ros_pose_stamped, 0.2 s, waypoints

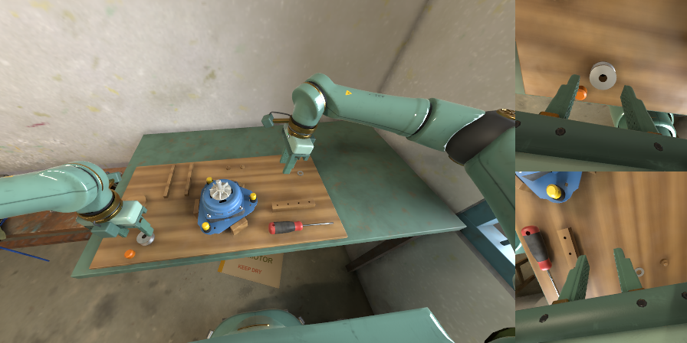R 508 -132 143, 0 17 -98, 100 0 0, 34. L 378 294 69, 0 1 -100, -7 -100 -1, 56. Base. Camera 163 -8 522, 65 -7 -75, -11 -99 0
right_pose: {position: {x: 0.5081, y: -0.1315, z: 0.1433}, orientation: {x: -0.703, y: -0.706, z: -0.060, w: 0.064}}
right_gripper: {position: 0.0339}
left_pose: {position: {x: 0.3780, y: 0.2944, z: 0.0694}, orientation: {x: -0.999, y: 0.034, z: -0.001, w: 0.003}}
left_gripper: {position: 0.0556}
base: {forward: 0.0000, left: 0.0000, turn_left: 0.000}

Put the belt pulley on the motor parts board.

right_pose: {position: {x: 0.5082, y: -0.1317, z: 0.1431}, orientation: {x: -0.703, y: -0.706, z: -0.060, w: 0.064}}
left_pose: {position: {x: 0.3793, y: 0.2933, z: 0.0619}, orientation: {x: -0.999, y: 0.034, z: -0.001, w: 0.003}}
base: {forward: 0.0003, left: -0.0002, turn_left: 0.000}
